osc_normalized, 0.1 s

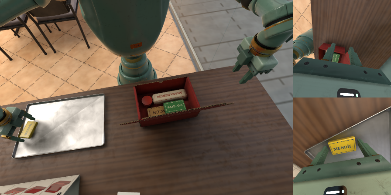R 351 -604 824, 0 0 -100, -91 41 0, 94. L 521 285 1041, -4 1 -100, 99 -14 -4, 43. Base. Camera 750 -112 1482, -49 11 -86, 31 95 -5

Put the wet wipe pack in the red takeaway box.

[0.002, 0.002, -0.011, 0.000, 0.000, 0.000, -0.70, 0.000, 0.000, 0.000, 0.000, 0.000, 0.000, 0.22, 0.000, 0.000, 0.000]
